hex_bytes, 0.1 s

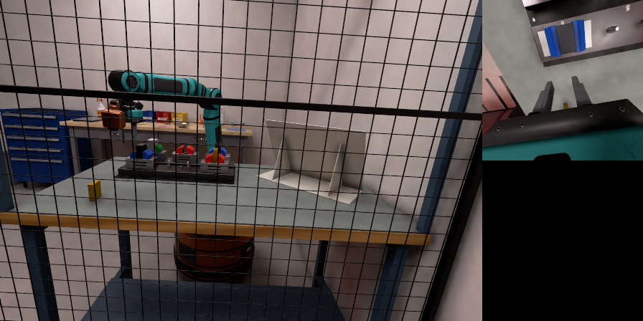R -441 183 924, 0 100 1, 100 0 4, 35. Base. Camera 346, 1 25 97, 100 -6 0

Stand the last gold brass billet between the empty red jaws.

6C77D08198007FB7EEAD7800800800
